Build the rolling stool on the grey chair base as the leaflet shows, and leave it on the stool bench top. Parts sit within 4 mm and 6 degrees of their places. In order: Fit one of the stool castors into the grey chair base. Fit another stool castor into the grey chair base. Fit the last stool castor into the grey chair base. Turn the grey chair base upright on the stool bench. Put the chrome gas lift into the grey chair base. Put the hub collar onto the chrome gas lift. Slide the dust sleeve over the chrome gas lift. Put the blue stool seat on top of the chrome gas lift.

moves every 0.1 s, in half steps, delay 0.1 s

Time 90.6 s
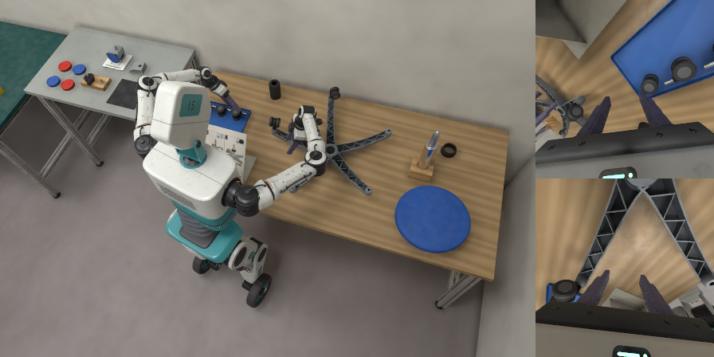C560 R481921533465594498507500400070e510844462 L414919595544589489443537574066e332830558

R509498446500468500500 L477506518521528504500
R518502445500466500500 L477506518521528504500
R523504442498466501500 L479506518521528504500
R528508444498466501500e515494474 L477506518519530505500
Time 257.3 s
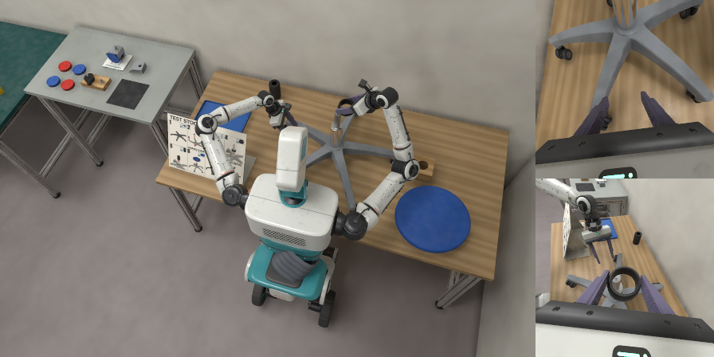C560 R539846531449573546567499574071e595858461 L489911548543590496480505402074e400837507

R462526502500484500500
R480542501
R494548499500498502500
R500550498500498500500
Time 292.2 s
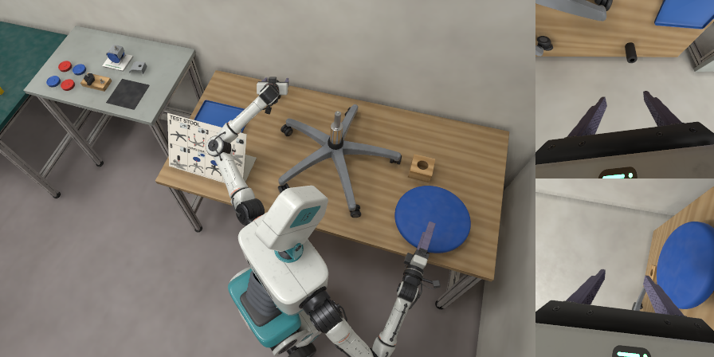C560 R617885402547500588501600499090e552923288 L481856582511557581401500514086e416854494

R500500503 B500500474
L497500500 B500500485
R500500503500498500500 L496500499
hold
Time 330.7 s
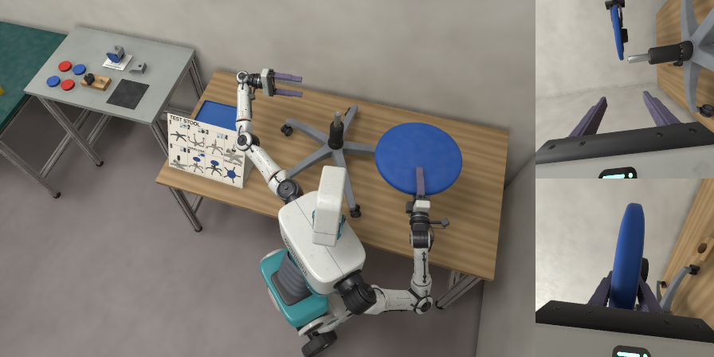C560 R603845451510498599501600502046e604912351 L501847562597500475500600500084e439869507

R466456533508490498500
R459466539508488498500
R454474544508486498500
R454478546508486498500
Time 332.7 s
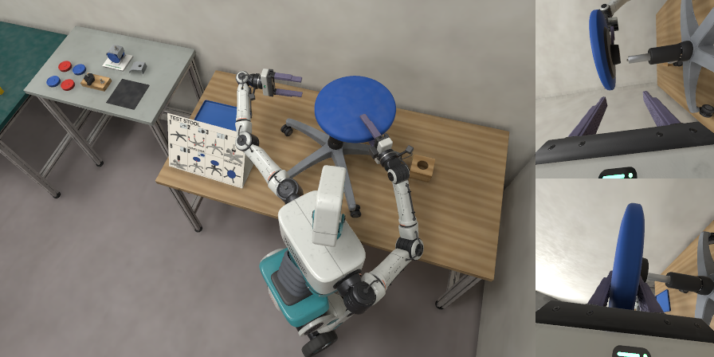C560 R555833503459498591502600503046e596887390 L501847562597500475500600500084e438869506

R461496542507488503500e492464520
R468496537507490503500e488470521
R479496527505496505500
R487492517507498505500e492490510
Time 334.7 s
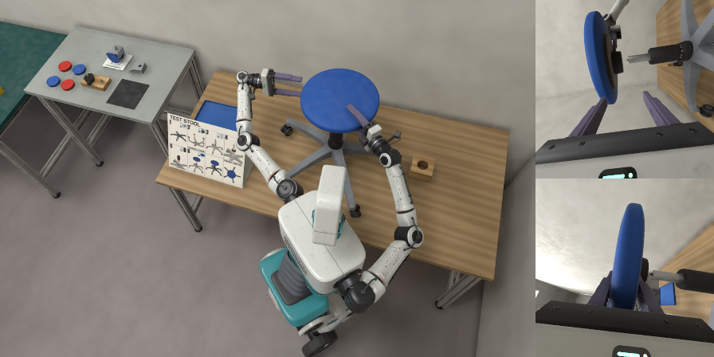C560 R544834516449497586499600503046e593874395 L501847562597500475500600500084e439870507

Re493510505
Re493510505
R497494496e497510505
R497496496e496510503
R499500496505500503500e496510503 Le498498500
R499502496e497512505
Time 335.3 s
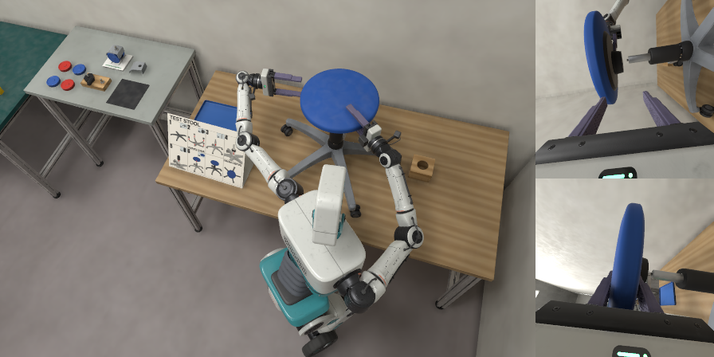C560 R544835516449497586499600503046e593875395 L501847562597500475500600500084e439869507

R498506498504500501500e497516505
R498504498504500501500e499510504
R497504496e498510502 Le498496500
R499500496505500503500e498510502
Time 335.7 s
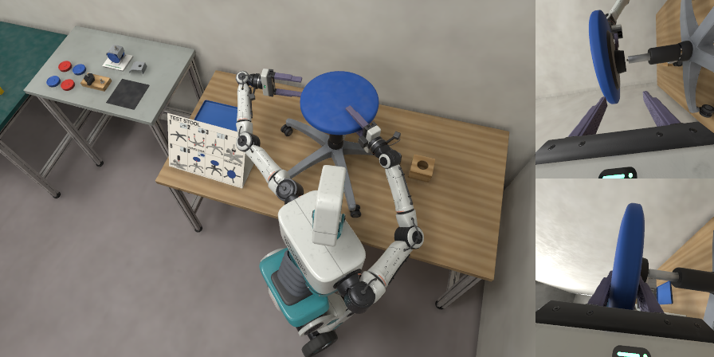C560 R544838516449500586501600500046e594875395 L501847562597500475500600500084e439871507

R499498496e498512502
Re494512503 Le500498500
Re494510503
Re494510503
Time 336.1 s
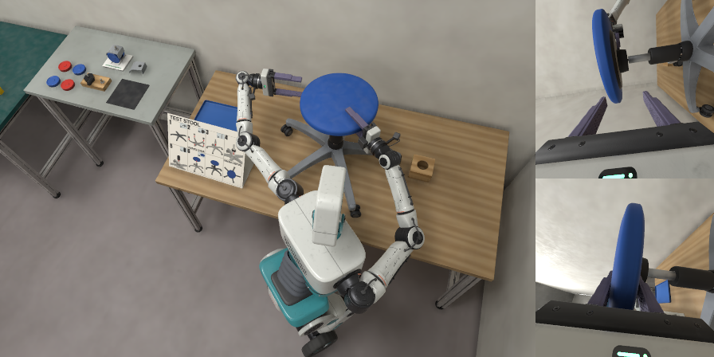C560 R544839516448501586501600499046e594875394 L501847562597500475500600500084e439870507

Re494510503
Re494510503
Re494510503
Re494510503
Re494510503
R497490496e496508503
Re494508503
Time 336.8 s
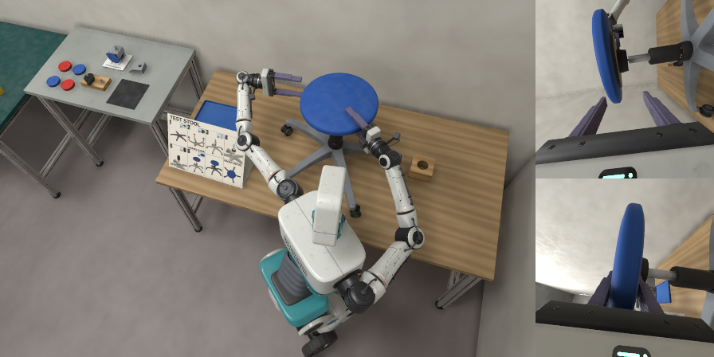C560 R544839516448501586501600499046e594875394 L501847562597500475500600500084e439869507

Re494510503
R499494496e497512505
Re495510505
Re497510505
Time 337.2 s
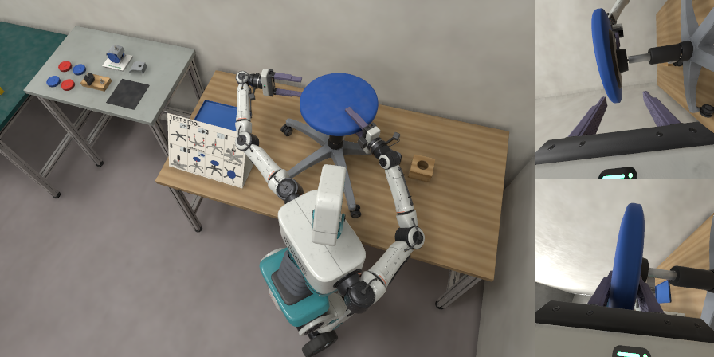C560 R544839515449501586501600499046e594875394 L501847562597500475500600500084e438869507

Re495510505
Re493510505
R502492498e497508505
Re495510505
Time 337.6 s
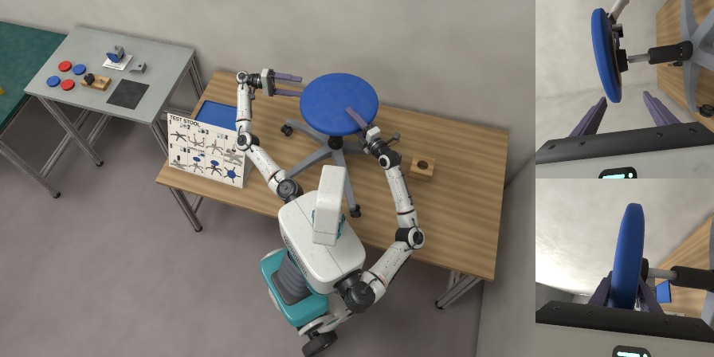C560 R544839515448501586501600499046e594875394 L501847562597500475500600500084e439869507

R504496499e496512503
Re495514505
R500496498e495514507
R498498498e495518505
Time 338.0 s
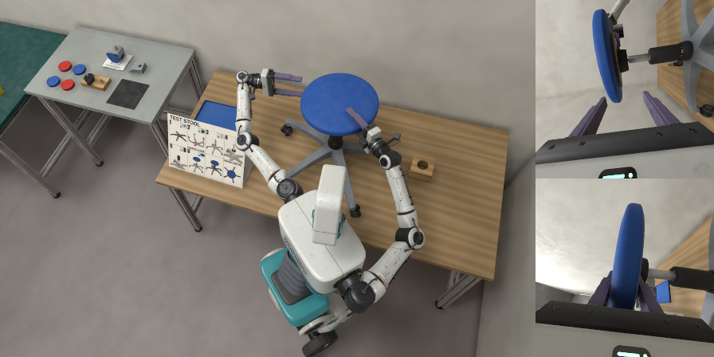C560 R544839515448501586501600499046e594875394 L501847562597500475500600500084e438869506

R498500498e496514503
R499498496e498514500
R499500496e496516503
R500500498e496516503
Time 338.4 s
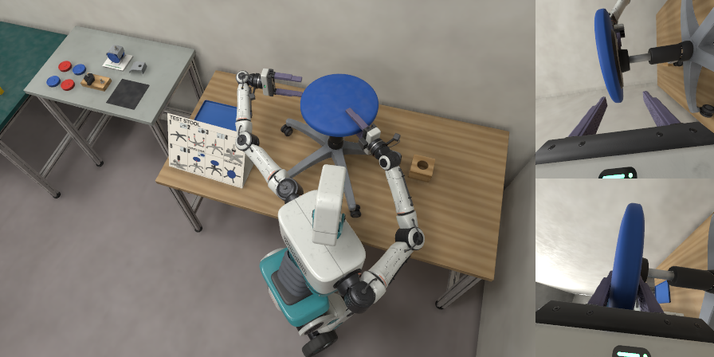C560 R544841515448501586501600499046e595877394 L501847562597500475500600500084e438869507

R500500498e496514503
R499498496e496514503
R500496498e496512503
Re495510505
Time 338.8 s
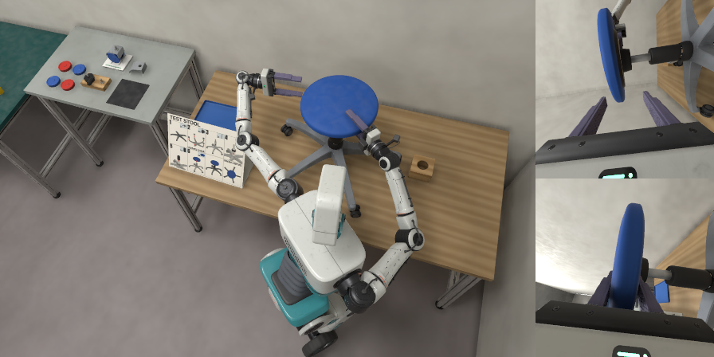C560 R544842515448501586501600499046e595878393 L501847562597500475500600500084e438869506

Re495510505
Re495510505
Re495510505
Re495512505 L500498498
Re495512505
Re495512505
Re495512505
R500494498e497512505
R500496498e496514503
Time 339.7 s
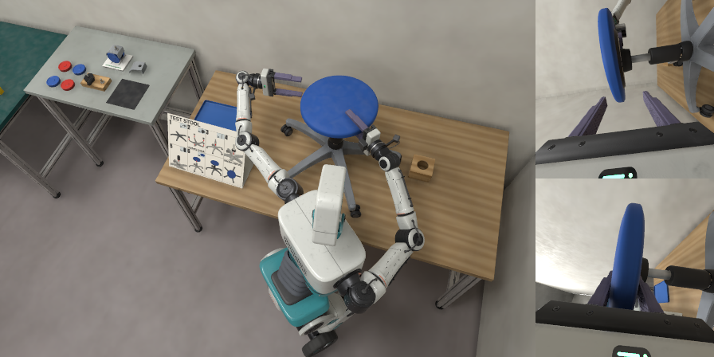C560 R544842515448501586501600499046e595878393 L501847562597500475500600500084e438869506

R500498498e496516503
R499498496e496516503
R500502498e494518503
R500502498e495516505
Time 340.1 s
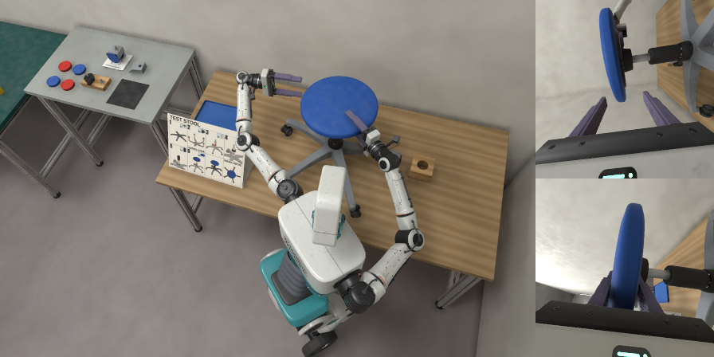C560 R544844515448501586501600499046e595879393 L501847562597500475500600500084e439869507

R500504498507502503500e496516501
R500504498e498516500
R499502496e496516501
R500504498e494518503
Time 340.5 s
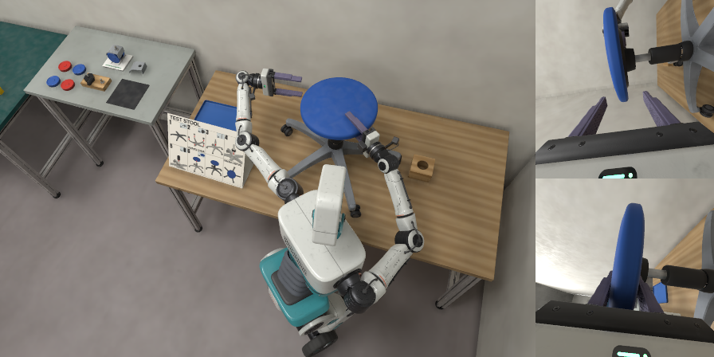C560 R544846515449501586501600500046e595881393 L500847562597500475500600500084e438869506

R502498498e496514503
R502498498e496514503
R502496498e496512503
Re494510503
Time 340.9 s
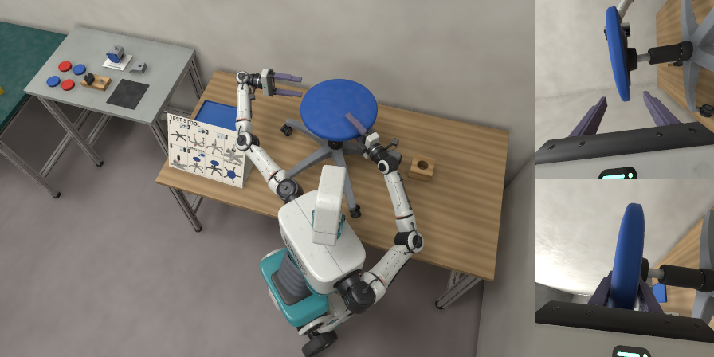C560 R544848515449501586501600500046e595882392 L500847562597500475500600500084e439869507

Re494510503
Re494508503
Re494508503
Re494508503
Re494508503
Re494508503
Re494508503
Re494508503
Re494508503 L500498498500500500486
Re494508503 L502498498
Re494508503 L506498497
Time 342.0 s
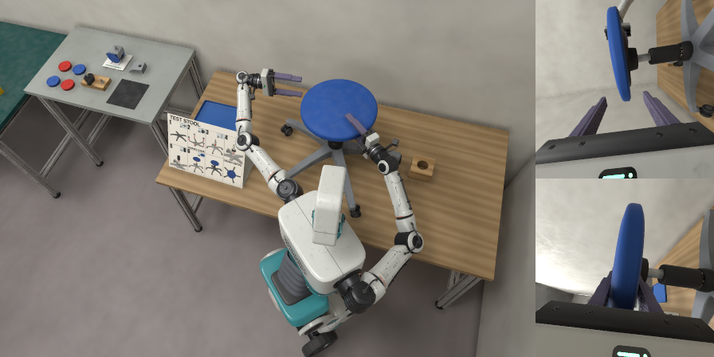C560 R544848515449501586501600500046e595882392 L500847562597500475500600500084e439869507

Re494508503 L517498493
Re494508503 L528496486
Re494508503 L540496484
Re494508503 L549498482
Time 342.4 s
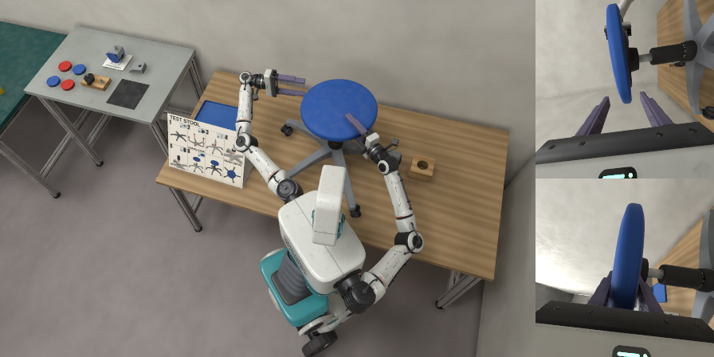C560 R544848515449501586501600500046e595882392 L505846560597500475500600500070e437870506

Re494508503 L555498477
Re494508503 L555500477
Re494508503 L553500479
Re494508503 L551498482
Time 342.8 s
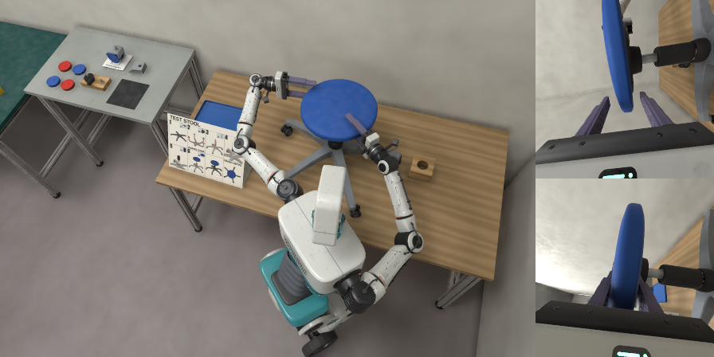C560 R544848515449501586501600500046e595882392 L517847556597500475500600499070e435872503

Re494508503 L551498482
Re494508503 L551498482
Re494508503 L543498481
Re494508503 L531498484
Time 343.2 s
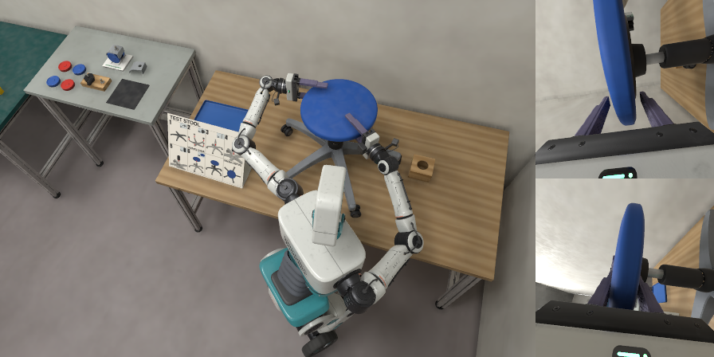C560 R544848515449501586501600500046e595882392 L529846552597500475500600500070e435872503

Re494508503 L518500490
Re494508503 L509500496
Re494508503
Re494508503
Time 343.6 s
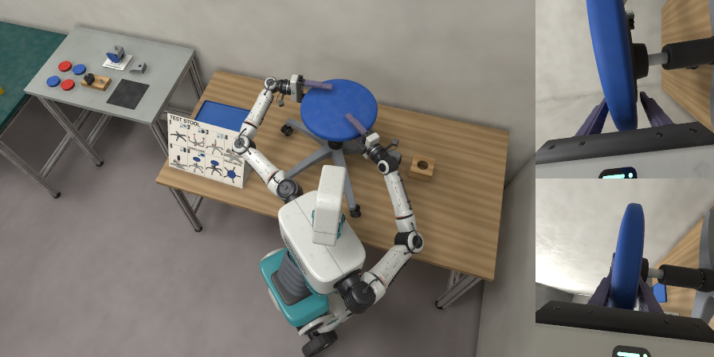C560 R544848515449501586501600500046e595882392 L532846550597500475500600499070e435872503

Re494508503
Re494508503
Re494508503
Re494508503 L500498498
Re494508503
Re494508503
Re494508503 L499498496
Re494508503 L499496496
Re494508503
Re494508503
Re494508503
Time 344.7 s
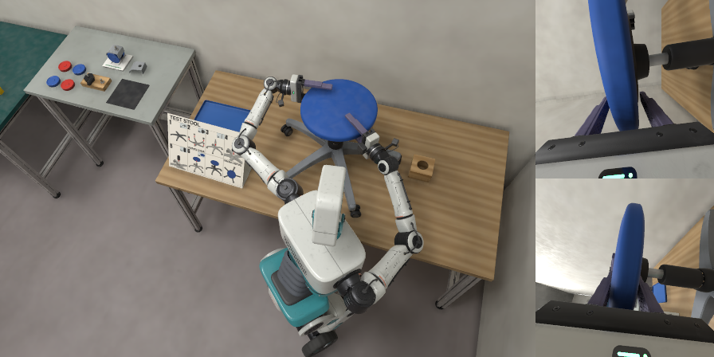C560 R544848515449501586501600500046e595882392 L532846550597500475500600499070e434872503

Re494508503
Re494508503
Re494508503
Re494508503 L502500498500500500460
Re494508503 L502504498500500500460
Re494508503 L500504498500500500460
Re494508503
Re494508503 L500498498502500500460
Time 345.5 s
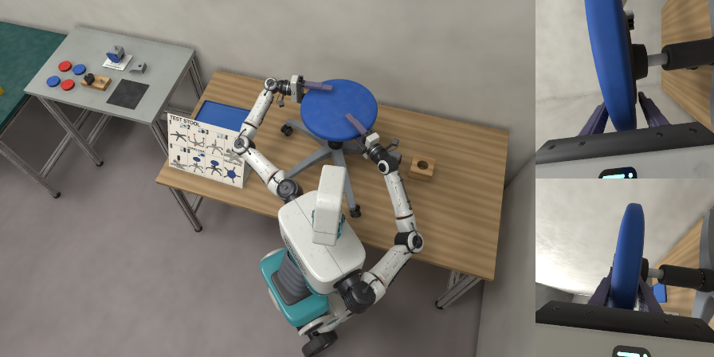C560 R544848515449501586501600500046e595882392 L532847550597500475500600499052e434872503

Re494508503 L500498498502500500460
Re494508503 L500498498500500500490
Re494506503 L500498498500500500490
Re494506503 L500498498500500500490
Re494506503
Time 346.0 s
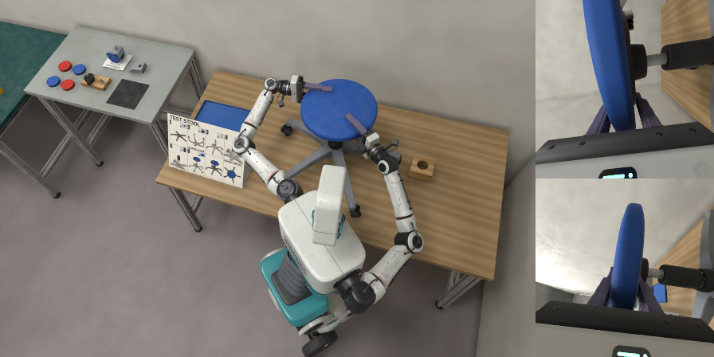C560 R544848515449500586501600500046e595882392 L532847550597500475500600500047e434872503

Re494506503
Re494506503
Re494506503
Re494506503
Re494506503
Re494506503
Re494506503
Re494506503
Re494506503
Re494506503
Re494506503
Re494506503
Re494506503
R500496498e496508503
R500498498e496508503 L500500498
Re494508503 L500502498
R500498498e496508503 L500502498
Re498508502 L500502498
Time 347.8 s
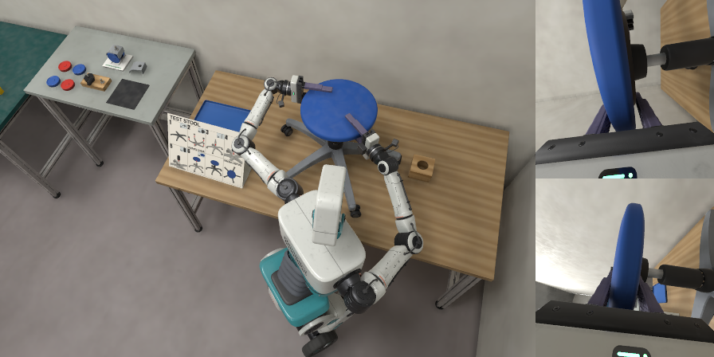C560 R544849515449500586501600500046e595883392 L532847550597500475500600500047e434872503

R502496498e497508505
R502496498e496508503 L500502500
R500496498e496508503
Re496508503
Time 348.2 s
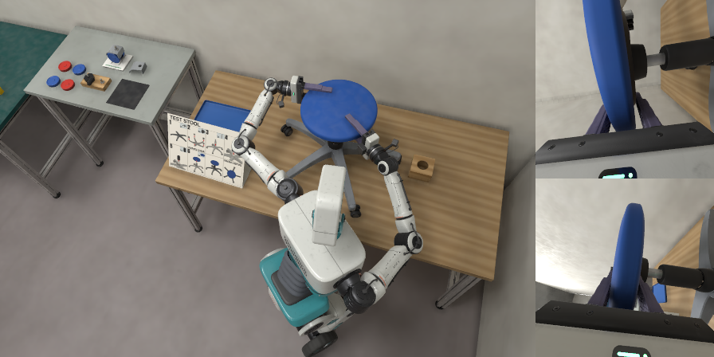C560 R544849515449500586501600500046e595883392 L532848550597500475500600500047e434872503

Re496508503
Re496508503
Re496508503
Re496508503
Re496508503
Re496508503
Re496508503
Re496508503
Re496508503
R502498498e498508502
Re496510503
R502500498e496512503 L500504500
R502502498e496512503 L500506500
R502504498e498512500 L500508500
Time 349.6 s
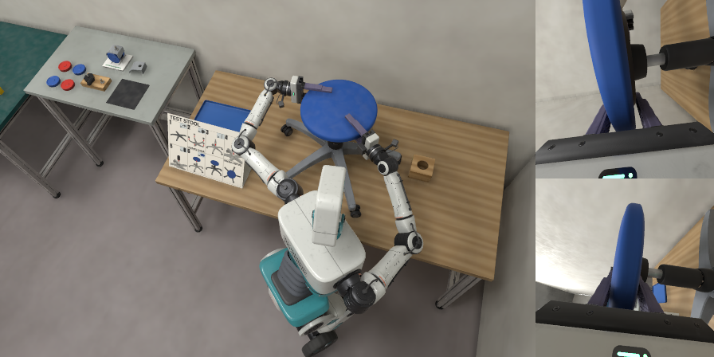C560 R544849515449500586501600500046e595883392 L532848550597500475500600500047e434872503

Re496514501 L500510500
R502506498e496516501 L500512500
R502508498e496516501
Re496518501 L500512500
Re496516501
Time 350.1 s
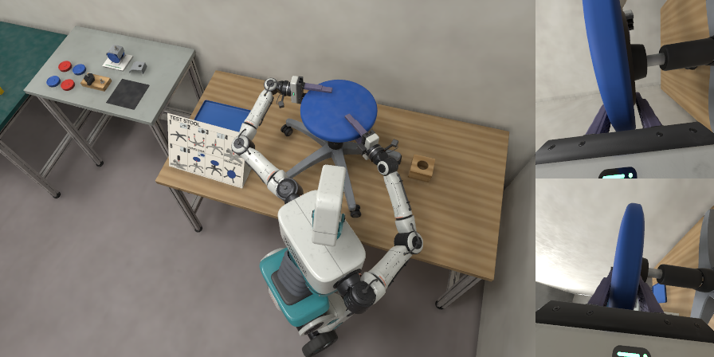C560 R544849515449500586501600500046e595883392 L532848550597500475500600500047e434871503

Re496516501
Re498514500
Re498514500
Re498514500
Re498514500
Re498514500
Re498514500
Re498514500
Re498514500
Re498514500
R502504498e500512500 L502508498
R502502498e500510500 L502506498
R501498496e498510500 L502504498
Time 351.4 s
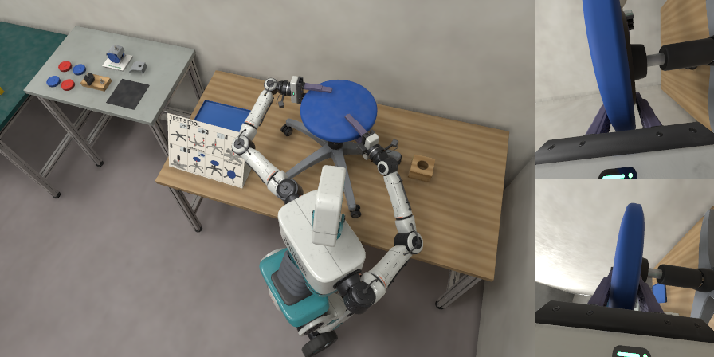C560 R544849515449500586501600500046e595883392 L532848550597500475500600500047e434872503

R501496496e496510503 L502502498
R502494498e496508503 L502500498
R502492498e498506502 L502498498
Re496504503 L502496498
